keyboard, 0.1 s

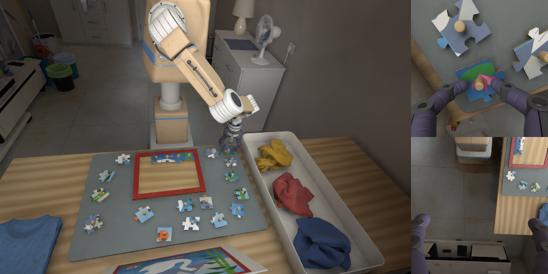R -388 189 858, 0 100 0, 19 0 -98, 126, tips 0 -74 146, 0 74 147. L 199 767 753, 0 100 0, -98 0 20, 28, tips 0 23 146, 0 -22 146. Base. Camera 805, 7 68 73, 100 -10 0

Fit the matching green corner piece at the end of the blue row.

L> f1
